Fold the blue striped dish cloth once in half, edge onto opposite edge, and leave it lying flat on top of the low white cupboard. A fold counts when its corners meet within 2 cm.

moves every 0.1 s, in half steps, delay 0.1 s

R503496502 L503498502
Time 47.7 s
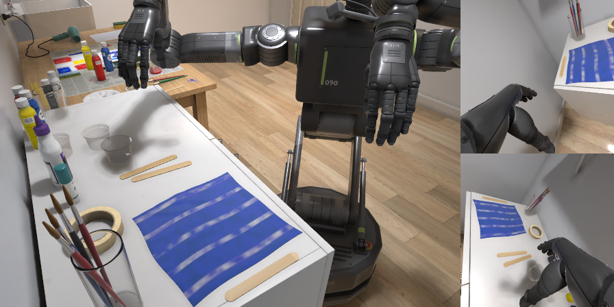C535 R452570429500600500477500403096t515488623i521606624m504606625r487607622l472604602e447579504 L562577382500600500523500597096t515512623i521394624m504394625r487393622l472396602e646545396

R509498494500506500500t500506501i500494501m500494500r500494500l500496502
R518498481500518500500t500511501i500489501m500488500r500488500l500491504e499506463
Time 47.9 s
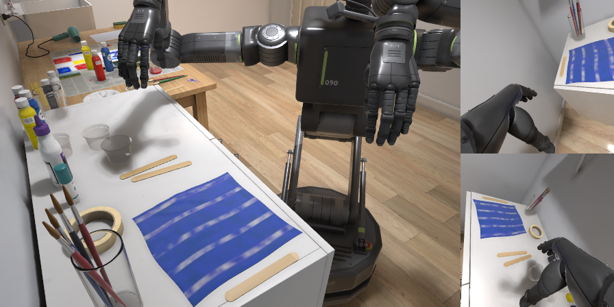C535 R453570429500600500475500403096t515489623i521604625m504605625r487605622l472603603e447579503 L562577382500600500523500597096t515512623i521394624m504394625r487393622l472396602e646545396

R529498464502530501500t500511501i500488501m500488500r500488500e499502441
R539498454502538501500t500512500i500488500m500488500r500488500e502500422
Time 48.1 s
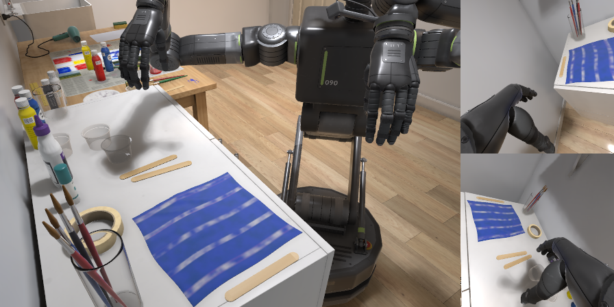C535 R456570424500600501462501408079t515499624i521593626m504594625r487594622l472596606e447579496 L562577382500600500523500597096t515512623i521394624m504394625r487393622l472396602e646545396

R543498447502542501500t500512500i500489500m500488500r500488500l501495503e504486426
R544500445500544500500t500512500i500489500m500488500r500488500l501490503e507462444
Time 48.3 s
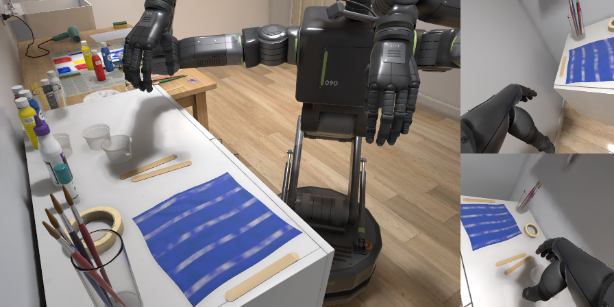C535 R461570418500600501448501415064t515507624i521586626m504586625r488586622l472594607e447578488 L562577382500600500523500597096t515512623i521394624m504394625r487393622l472396602e646545396

R544500450500544500500t500507500i500494500r500493500l501490503e508442460
R543502452502544501500t500510500i500496500m500498500r500495500l500491501e510434463
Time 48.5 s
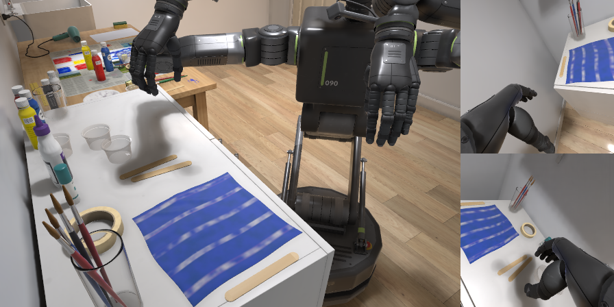C535 R464570414501600501438502422055t515511624i521582626m504582625r488582622l473587609e448572483 L562577382500600500523500597096t515512623i521394624m504394625r487393622l472396602e646545396

R543506447502546501500t500501500i500498500m500498500l500497500e516424458
R547508442500550500500t500503500i500496500m500496500r500497500l500496500e526418450 Le499498502
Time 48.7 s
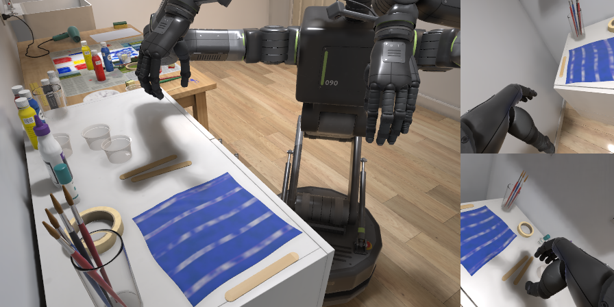C535 R468571408501600502425502434050t515515624i521580626m504581625r488580622l473583609e450564478 L562577382500600500523500597096t515512623i521394624m504394625r487393622l472396602e646544396

R549510439500554500500t500507499i500495499l500497500e537416443
R553516432502558501500t500499500i500499500m500499500r500499500l499500500e554410428
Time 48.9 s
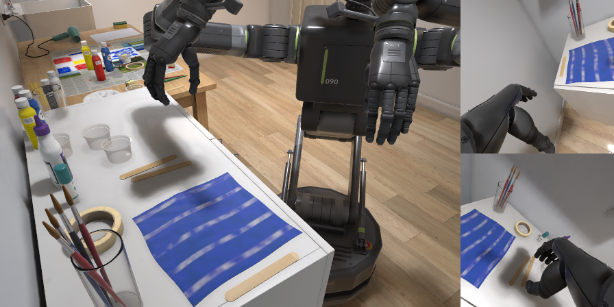C535 R473572401501600502414502449046t515517624i521577625m504578625r488579622l473581609e453555472 L562577382500600500523500597096t515512623i521394624m504394625r487393622l472396602e646545396

R557518427502564501500t500499500i501500500m500499500l500499500e572410416
R559522427502566501500t500498500i500501500r500499500e586424406
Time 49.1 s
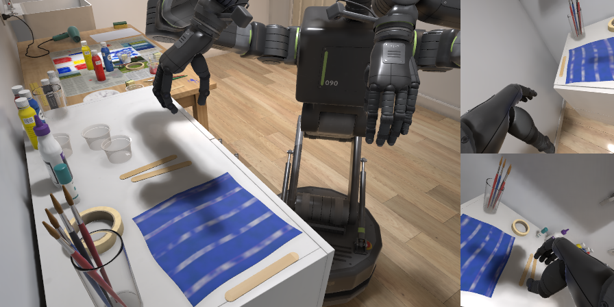C535 R479575393502600503404502471047t515516624i521578625m504578625r488579622l472581609e461545463 L562577382500600500523500597096t515512623i521394624m504394625r487393622l472396602e646545396

R557530430502566501500e595444403
R554538431502566501500e601466402
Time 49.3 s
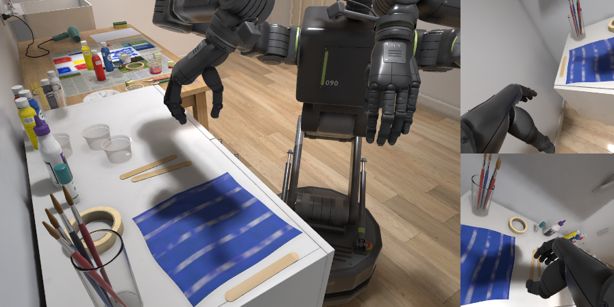C535 R485578385502600504400502495046t515516624i521577625m504577625r488578622l473580609e471539453 L562577382500600500523500597096t515512623i521394624m504394625r487393622l472396602e646545396

R552544434501564503500e603488405 L502498501
R549554439502564501500e605506409
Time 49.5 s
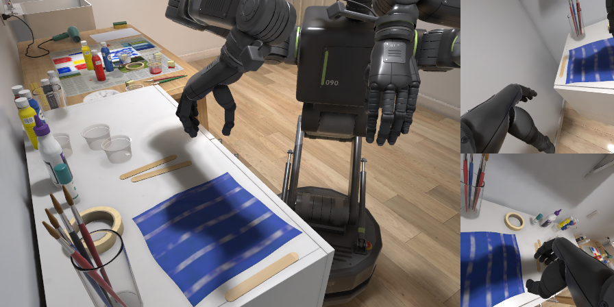C535 R490583378502600504402501519046t515517624i521578625m504577625r488578622l473580609e481537443 L562577382500600500523500597096t515512623i521394624m504394625r487393622l472396602e645545396

R545562444500566500500e607518418
R539572454500566500500e600538423
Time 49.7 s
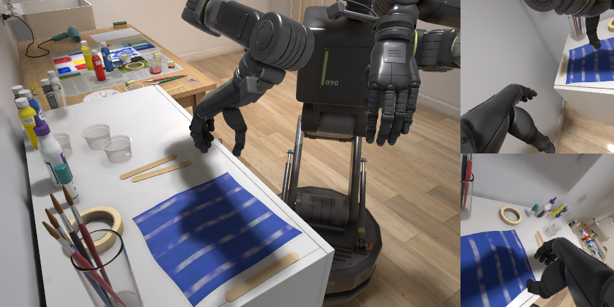C535 R495590372503600504409501542046t515517624i521578625m504577625r488578622l473580609e493539434 L562577382500600500523500597096t515512623i521394624m504394625r487393622l472396602e645545396

R530578463499564502500e592554432 L501498503
R520588475502566501500e589572437
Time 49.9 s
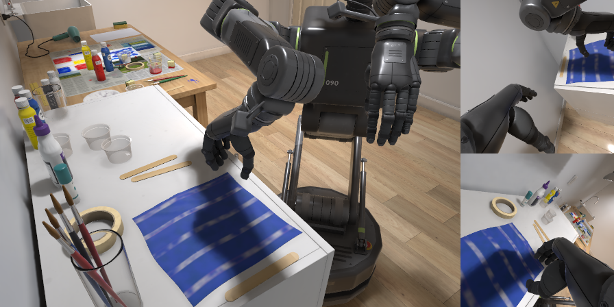C535 R499600366504600504426500567046t515517624i521578625m504577625r488578622l473580609e503544426 L562577382500600500523500597096t515512623i521394624m504394625r487393622l472396602e645544396

R513582485500560500500e577572451
R507564493500544500500e552564470
